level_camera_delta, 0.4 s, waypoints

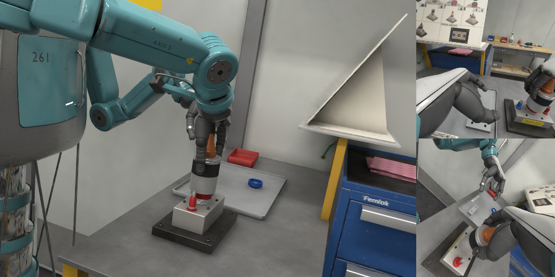R 26 208 666, 0 100 0, 33 0 94, 43, tips 15 16 124, 25 75 125, 7 75 125. L 25 196 837, 8 69 -72, -99 0 -11, 35, tips 15 -12 124, 15 -81 125, 6 -43 74. Base. Camera 347, 3 23 97, 99 -14 0

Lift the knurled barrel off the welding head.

R498439495500502500485t503536490i497479495m499481494 L500500500t500500500i500499500m500499500 B500500500
